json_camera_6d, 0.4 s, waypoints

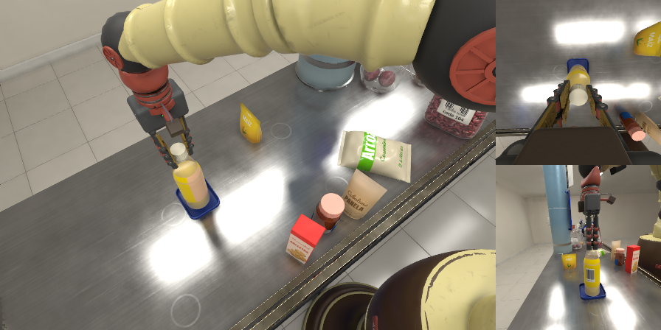R -158 -29 640, 3 54 84, 82 -50 28, 34. Camera 762, -4 -54 -84
{"arm": {"position": [-0.158, -0.029, 0.640], "rotation": [-0.572, -0.682, 0.456, 0.819, -0.498, 0.283], "gripper": 0.034}}

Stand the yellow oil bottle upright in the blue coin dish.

{"arm": {"position": [-0.158, -0.029, 0.640], "rotation": [-0.572, -0.679, 0.461, 0.819, -0.499, 0.281], "gripper": 0.058}}
